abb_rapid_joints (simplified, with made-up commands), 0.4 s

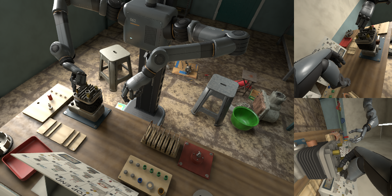R joints 83 86 -111 117 27 19 3, 567 -138 195, 64 30 -71, -19 95 23, 0, tips 11 36 123, 24 55 123, 6 44 68, -13 40 60. L joints 75 90 -76 138 72 -47 40, 505 144 243, 0 0 -100, -82 57 0, 47, tips 17 -15 124, 26 -78 125, 6 -78 125, -13 -40 66. Torso joints 686. Base. Camera 1014 400 832, -65 -24 -72, -43 90 9
T_ROB_R: MoveAbsJ [83.4,85.8,-111.5,117.0,26.8,19.4,3.3], v10, fine, tool0;
T_ROB_R: g_MoveTo 0.0;
T_ROB_R: Set_thumb [10.6,35.7,123.0];
T_ROB_R: Set_index [24.2,54.5,123.0];
T_ROB_R: Set_middle [5.6,43.9,68.4];
T_ROB_R: Set_ring [-13.2,40.3,60.4];
T_ROB_L: MoveAbsJ [75.5,90.3,-75.9,137.7,71.6,-46.9,40.4], v10, fine, tool0;
T_ROB_L: g_MoveTo 47.2;
T_ROB_L: Set_thumb [16.5,-14.7,123.6];
T_ROB_L: Set_index [26.4,-78.5,124.9];
T_ROB_L: Set_middle [5.6,-78.4,124.8];
T_ROB_L: Set_ring [-13.1,-40.1,66.2];
Set_torso [686.2];
Set_base [0.0,0.0,0.0];

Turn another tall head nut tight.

T_ROB_R: MoveAbsJ [53.3,87.4,-76.0,126.8,39.0,-2.7,-8.3], v400, fine, tool0;
T_ROB_R: Set_thumb [23.8,72.9,104.0];
T_ROB_R: Set_index [21.2,24.8,105.0];
T_ROB_R: Set_middle [5.6,43.9,64.6];
T_ROB_R: Set_ring [-13.3,40.8,57.7];
T_ROB_L: MoveAbsJ [75.4,90.4,-75.9,137.8,71.4,-46.8,40.4], v10, fine, tool0;
T_ROB_L: g_MoveTo 47.4;
T_ROB_L: Set_thumb [16.4,-14.9,123.6];
T_ROB_L: Set_index [26.3,-79.2,125.0];
T_ROB_L: Set_middle [5.6,-78.7,124.8];
T_ROB_L: Set_ring [-13.4,-40.0,65.5];
Set_base [0.1,0.0,0.0];
